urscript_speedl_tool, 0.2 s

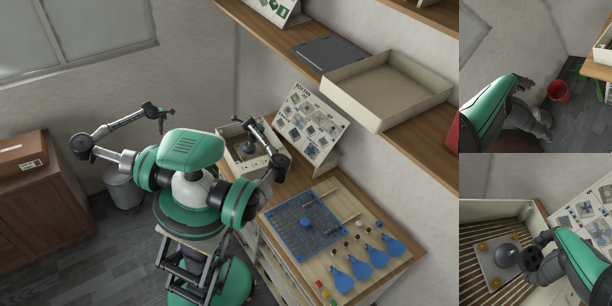R 133 1334 1323, -1 100 -1, 53 1 85, 49, tips 15 11 124, 24 75 125, 6 75 125, -10 42 56, -22 41 51. L -360 1175 1257, 0 100 0, -2 0 -100, 96, tips 15 12 123, 21 -106 124, 4 -106 125, -13 -107 122, -28 -104 102. Base. Camera 2271, 0 74 67, 100 1 0

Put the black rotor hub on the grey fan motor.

speedl(in_tool([0.167, 0.052, 0.095, 0.02, 0.00, 0.00]), a=5) # right
rq_move(163) # right
set_thumb([0.000, 0.000, 0.000]) # right
set_index([0.000, 0.000, 0.000]) # right
set_middle([0.000, 0.000, 0.000]) # right
set_ring([0.000, 0.000, 0.000]) # right
set_little([0.000, 0.000, 0.000]) # right
speedl(in_tool([-0.001, -0.001, 0.001, 0.00, 0.00, 0.00]), a=5) # left
rq_move(0) # left
set_thumb([0.000, 0.000, 0.000]) # left
set_index([0.000, 0.000, 0.000]) # left
set_middle([0.000, 0.000, 0.000]) # left
set_ring([0.000, 0.000, 0.000]) # left
set_little([0.000, 0.000, 0.000]) # left
set_base([0.000, 0.000, 0.00])
